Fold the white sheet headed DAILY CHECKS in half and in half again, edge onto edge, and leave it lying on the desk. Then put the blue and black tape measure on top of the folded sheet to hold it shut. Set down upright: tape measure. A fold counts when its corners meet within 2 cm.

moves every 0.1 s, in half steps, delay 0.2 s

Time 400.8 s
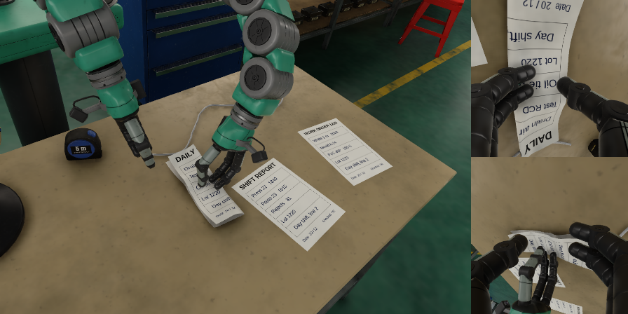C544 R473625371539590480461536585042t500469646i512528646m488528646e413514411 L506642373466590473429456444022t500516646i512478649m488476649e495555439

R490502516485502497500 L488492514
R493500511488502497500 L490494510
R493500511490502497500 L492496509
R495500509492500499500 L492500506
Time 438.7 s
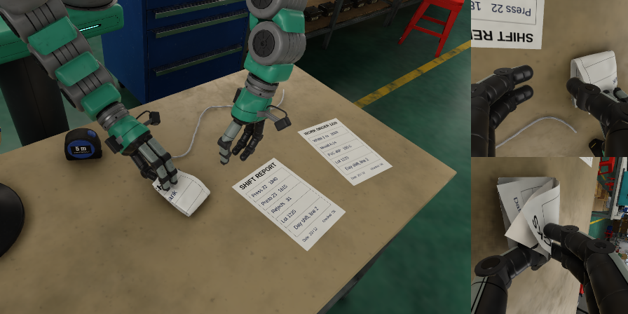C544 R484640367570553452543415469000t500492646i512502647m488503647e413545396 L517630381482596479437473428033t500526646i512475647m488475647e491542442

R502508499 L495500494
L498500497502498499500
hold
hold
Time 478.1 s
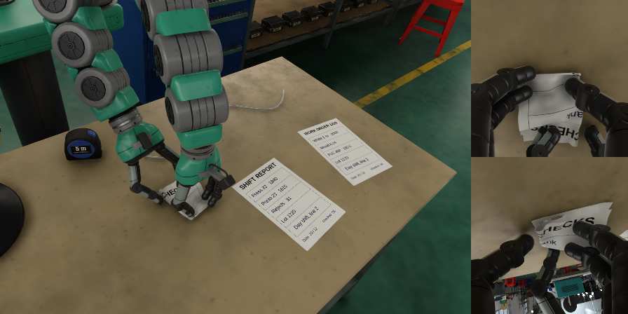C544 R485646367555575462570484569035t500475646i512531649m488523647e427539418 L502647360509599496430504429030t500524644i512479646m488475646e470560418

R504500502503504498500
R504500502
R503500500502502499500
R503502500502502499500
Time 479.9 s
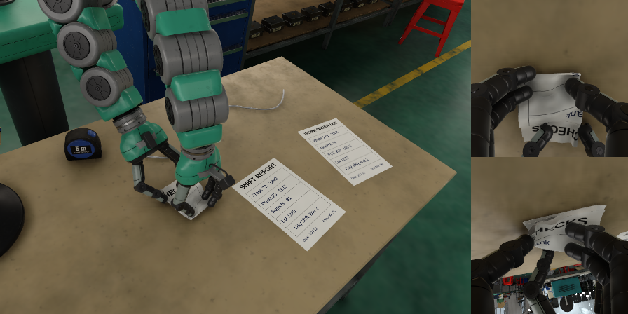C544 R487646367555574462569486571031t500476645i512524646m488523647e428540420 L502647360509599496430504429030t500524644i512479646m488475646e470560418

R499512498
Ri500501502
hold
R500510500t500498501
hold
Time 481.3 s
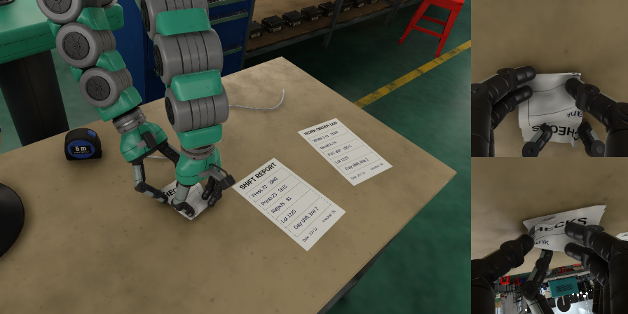C544 R487646368556574462568486572030t500476646i512523646m488523647e428540419 L502647360509599496430504429031t500525645i512479646m488475646e470560418

L500490503
L500486503
L500484503501498502500t500501500i500497500m500499500
Ri500503502 L500500500500500500500
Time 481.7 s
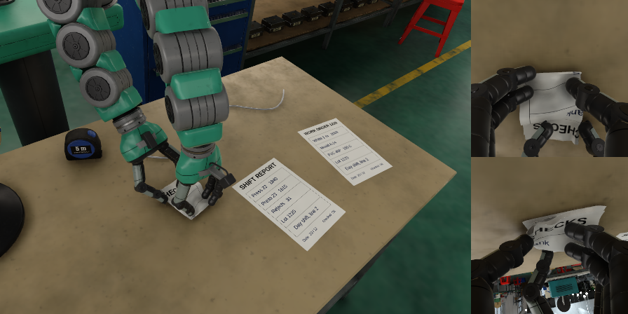C544 R487646368556574462568486572031t500475645i512523646m488523647e428540419 L502646361510599497430505429031t500525645i512479646m488476647e470559418

Rt500498501
L500506500
hold
hold
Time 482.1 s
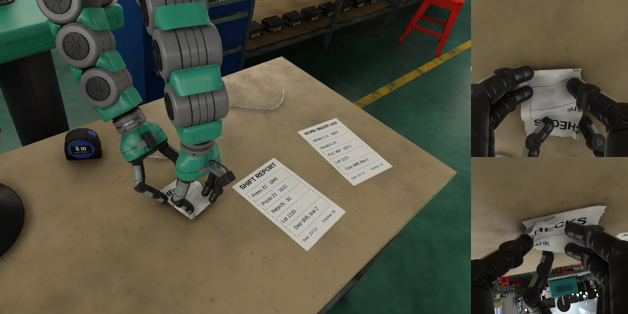C544 R487646368556574462568486572031t500475645i512523646m488523647e428540419 L502645361510599497430505429033t500526645i512476646m488475647e470559419

L498494501
L497488502
L497484502
Ri500504502 L495486504
L495488507501498504500
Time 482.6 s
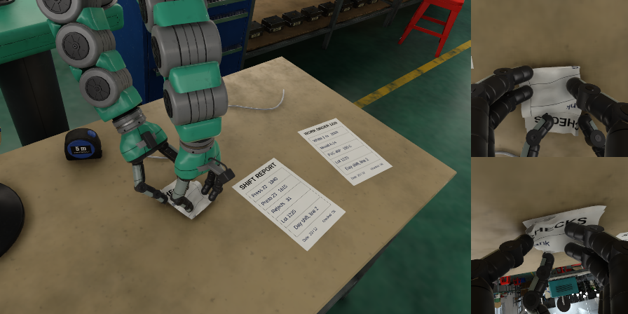C544 R487646368556574462568486572031t500475645i512523646m488523647e428540419 L501643361510599497430505429033t500526645i512476646m488475647e469557419

L495490507502498506500
L497492505503496508500
L494494505502496509500
L495496507502496509500
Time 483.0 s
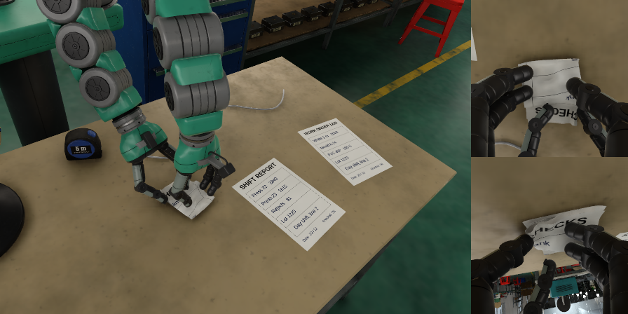C544 R487646368556574462568486572031t500475646i512523647m488523647e428540419 L500641362507600498431503428033t500526645i512476646m488475647e469555420

L497496505502498506500
L495498504502498506500
Ri500505502 L495500504
hold
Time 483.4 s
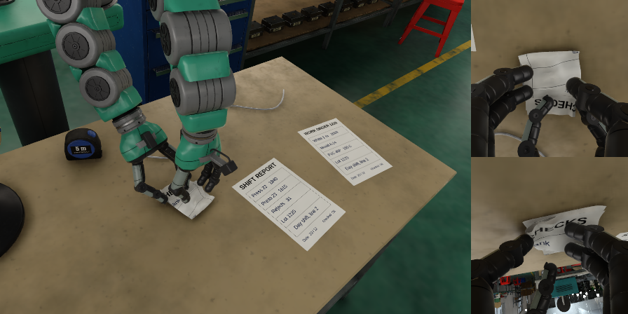C544 R487646368556574462568486572031t500475646i512523647m488523647e428540419 L499640364502600499432501426033t500526645i512476646m488475647e471555420

hold
hold
Li500505501
Li500511497
Rt500499501
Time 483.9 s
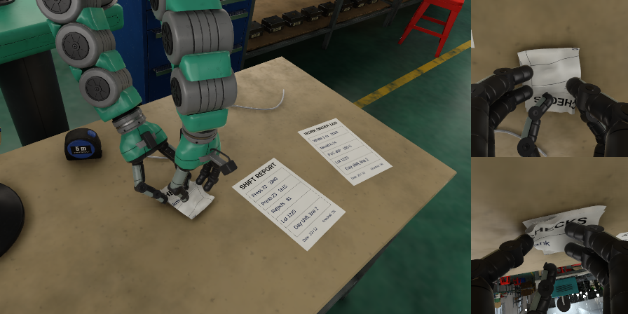C544 R487646368556574462568486572031t500475646i512523647m488523647e428540419 L499640364501600500433500426033t500526645i512476646m488475647e472556420

Li500510496
Li500510496
Li500510496
Rt500498500 Li500510495
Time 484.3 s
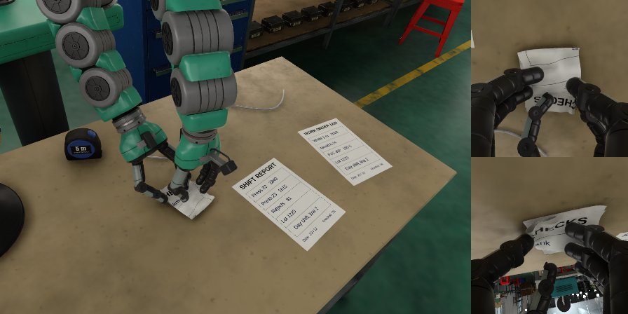C544 R487646367556574462568486572031t500475646i512524647m488523647e428540419 L499640364501600500433500426027t500526645i512488643m488475647e472556420

R502510499i500505501 Li500509495
Li500509495
Li500509494
Ri500505502 Li500509494
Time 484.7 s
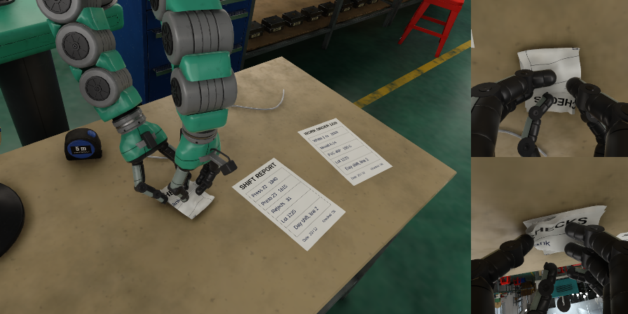C544 R487646367556574462568486572031t500475645i512524646m488523647e428540419 L499640364501600500433500426022t500526645i512499637m488475647e472556420

Li500508494
L498500501i500508493
L500500503501496502500i500507493
R500510500 L499500506500494503500i500506494
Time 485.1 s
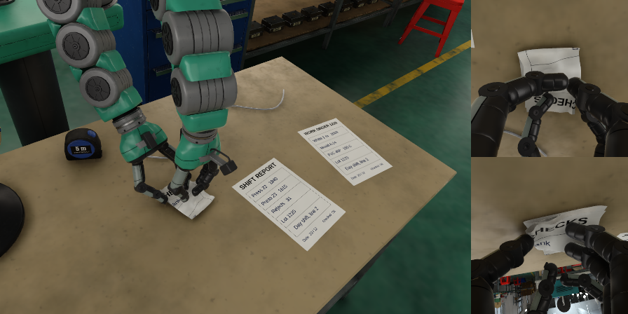C544 R487646367555574462568486572031t500475645i512524646m488523647e428540419 L499640364501600500433500426016t500526645i512510630m488475647e472556420

L499502506498492501500i500504495
L499500506500490500500i500502496
L500498503500490500500i500501496
L498502504498488501500i500501496
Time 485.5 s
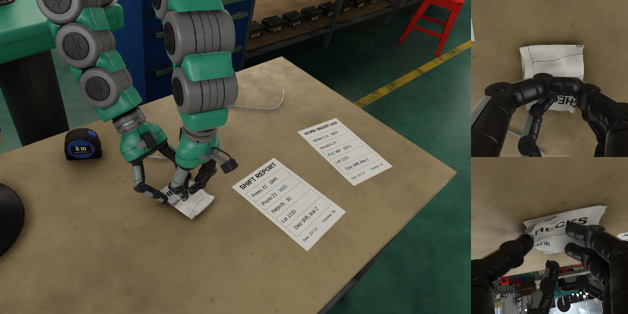C544 R487646367556574462568486572031t500475645i512524646m488523647e428540419 L498640366499600500436499423013t500526645i512516623m488475647e472554420

L498504504498488501500i500501496
L500506503500488500500i500501496
Rt500497501 L498506501501488502500
L500508500500488503500
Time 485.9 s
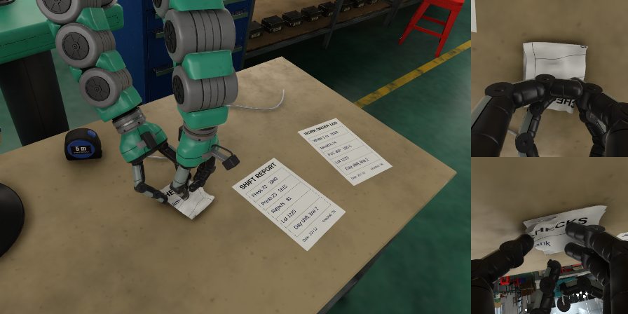C544 R487646367556574462568486572031t500475645i512524646m488523647e428540419 L498640366499600499442498418012t500526645i512518619m488475647e472552421

L500512500500496500500
L502518499502502499500
L500520497502504499500
L500520497503504500500
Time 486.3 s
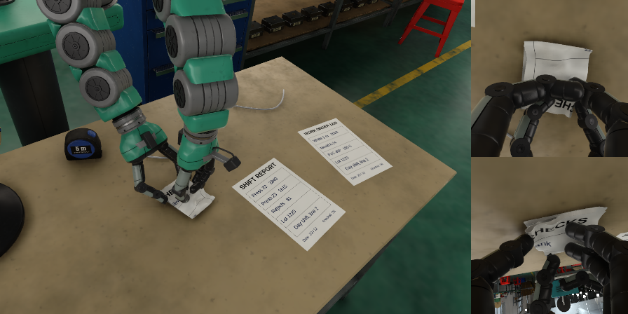C544 R487646367556574462568486572031t500475645i512524646m488523647e428540419 L498643366499600499448499415012t500526645i512518616m488475647e472553421

L502512499
hold
Ri500505503
hold
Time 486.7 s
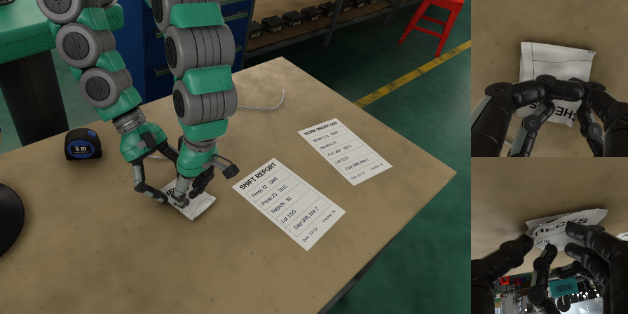C544 R487646367556574462568486572031t500475645i512524646m488523647e428540419 L498646366498600501446500416012t500526645i512518616m488475646e472557419

hold
Ri500505502 L500502500
R502512499 L500504500
hold
R502510499 L500504500
Rt500499501 L502504499499502498500
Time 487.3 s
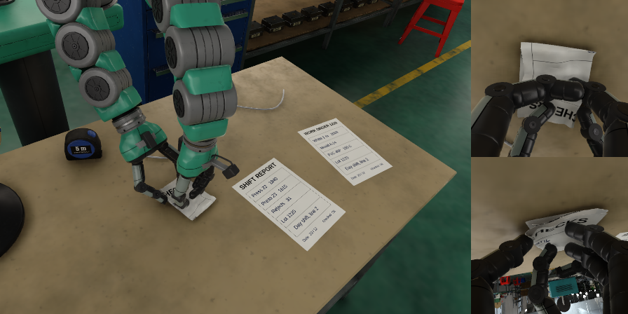C544 R487646367556574462567486572032t500474646i512524647m488523647e428540419 L498646366498600501446500416012t500526645i512518616m488475646e472557419

Rt500499500 L502504499499504498500
L503504498500506497500
Ri500506501 L502504496500508497500
L502502496498508497500
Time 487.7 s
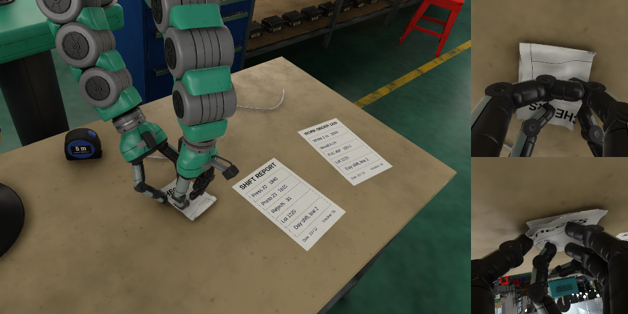C544 R487646367556574462568486572032t500475646i512524647m488523647e428540419 L498646366499600500445499417012t500526645i512518616m488476646e472557420

L505504496498508497500
L505504496499510496500
L506504495499510496500
Rt500499501 L506504495498510497500
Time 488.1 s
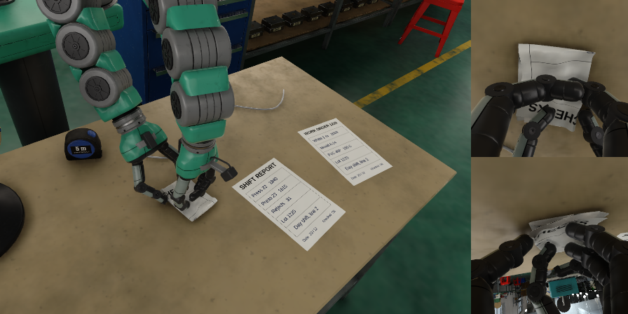C544 R487646367555574462568486572032t500475645i512524646m488523647e428540419 L499647365501600499440500420011t500525645i512518616m488476646e471557419

Ri500505502 L505504493498510497500
L507504492499512496500
Rt500499500 L507504492498512494500
R501512502 L508504494496512495500
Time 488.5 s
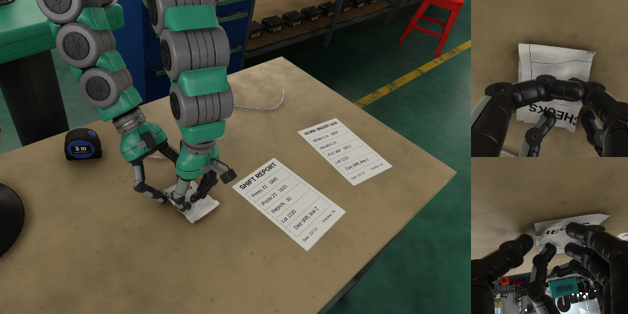C544 R487646367555574462568487572032t500475646i512524646m488523647e428540419 L500647364504600498434501425011t500525645i512518616m488476646e471558420

L506502495496512495500
R500510500 L506504495498512494500
Ri500505502 L505504493498512494500
L508502494496512495500
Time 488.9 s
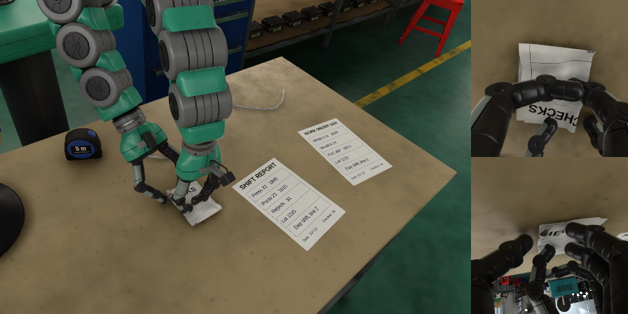C544 R487646367556574462568486572032t500474645i512524646m488523647e428540419 L501647362507600495428501431011t500525645i512518616m488476646e471557420

Rt500500501 L508502494496510495500
L507502492496510495500
L507502492496510495500
L506500495496510495500
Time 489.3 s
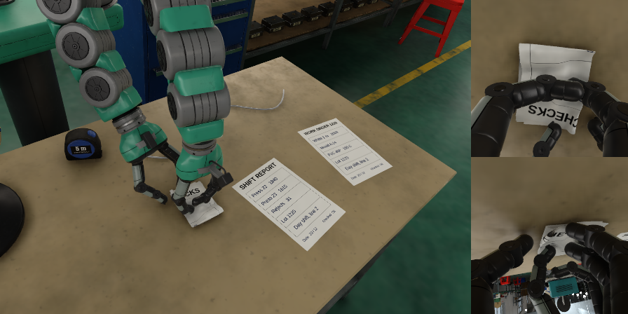C544 R487646367556574462568486572032t500475645i512524647m488523647e428540419 L502647361509599493422503437011t500525645i512518616m488476646e470557420

L505502496496508495500
Ri500504502 L505502496498508497500
L503502495498508497500
Rt500499500 L503504495498506497500
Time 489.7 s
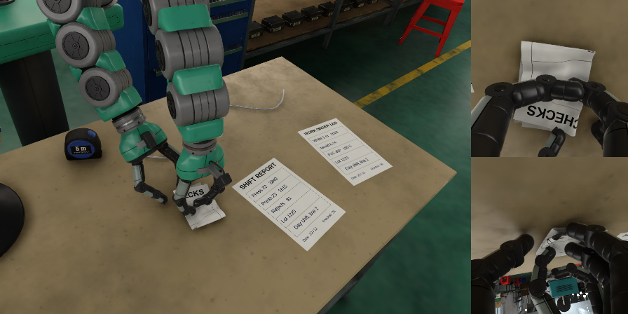C544 R487646367555574462568487572031t500475646i512524647m488523647e428540419 L503646360512599489418504442011t500525645i512518616m488476646e470556421

L503504498499504498500
Rt500500499i500504501
hold
L500506500
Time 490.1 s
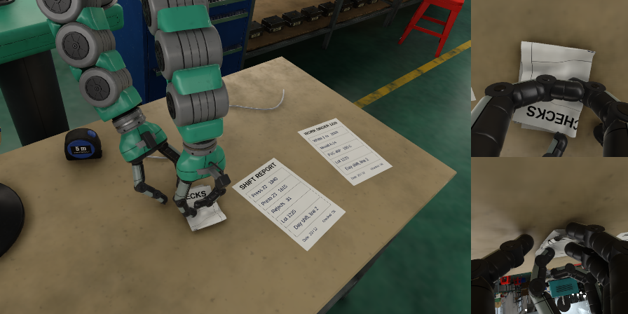C544 R487646367556574462568486572031t500475646i512524647m488523647e428540419 L504646359513598487416504446011t500525645i512518616m488475646e470556421

Ri500503502
L501506502500500500500
hold
hold
hold
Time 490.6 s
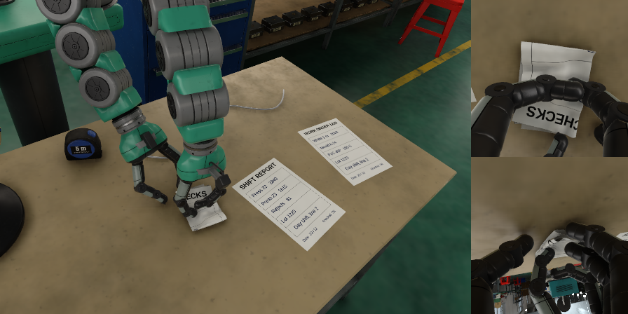C544 R487646367556574462568486572031t500475645i512524647m488523647e428540419 L504647359513598487416504446011t500525645i512518616m488476646e470556422

R495490504t500504501i500496501m500495500
R492480506t500510500i500495500
R493478508502504499500t500507500i500492499m500495500
R493484508505508496500t500505500i500493499m500495500
R493486508509514493500i500498499m500498499
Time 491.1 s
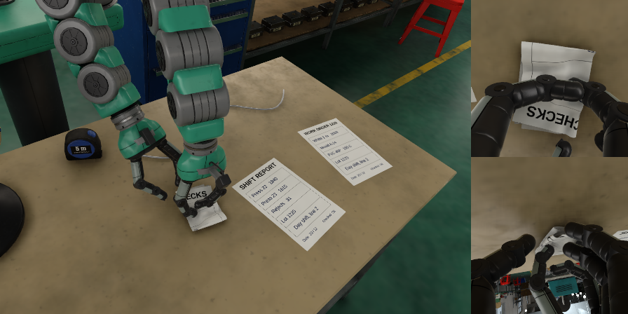C544 R486644368555574462568487573025t500479646i512522648m488520647e427538420 L504647359513598487416504446011t500525645i512518616m488476646e470556422

R495488509512516493500t500506498i500496498m500495498
R496490511514518492500t500501500i500499500m500499500
R496492511515520490500t500503499i500497500m500497500
R499492511514522489500t500506498i500495499m500495499
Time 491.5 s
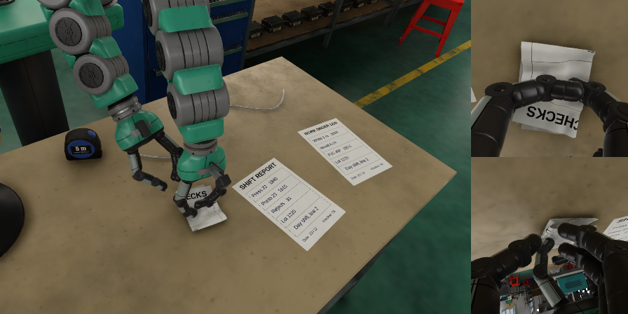C544 R485641370555574462573479565014t500485645i512516646m488516646e425535421 L504647359513598487416504446011t500525645i512518616m488476646e470556422

R499494511514522489500t500499500i500501500m500501500
R499494511517524489500i500500501m500501501
R500494510518524488500t500496502i500501501
R503496510517524486500
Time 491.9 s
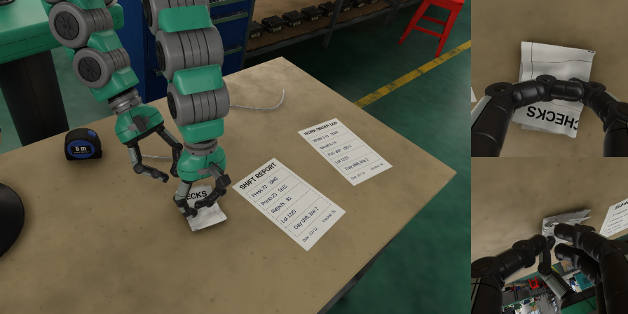C544 R484639372555573461580466550006t500489644i512513645m488512645e424533422 L504647359513598487416504446011t500526645i512518616m488476646e470556422

R503498510517524486500
R505498509518524488500
R506496508518526488500
R506498508517526486500
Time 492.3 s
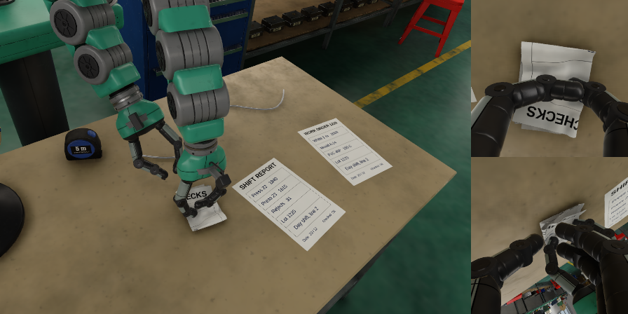C544 R485638374555573461583453530012t500485646i512514646m488514647e424531423 L504647359513598487416504446011t500525645i512518616m488476646e470556422

R503498508517524486500
R503500508517524486500
R503500508517524486500
R505500506517522486500
